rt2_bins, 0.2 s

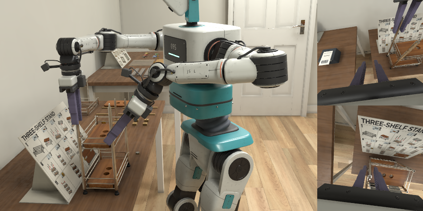R 540 15 304, 0 0 -100, -46 -89 0, 28. L 472 233 304, 57 -29 -77, -46 -89 0, 32. Base. Camera 690 1231 729, -34 -89 -31, -93 37 -4

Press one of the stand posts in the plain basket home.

0 129 129 128 128 128 128 200 128 128 128 128 128 128 190 128 128 128
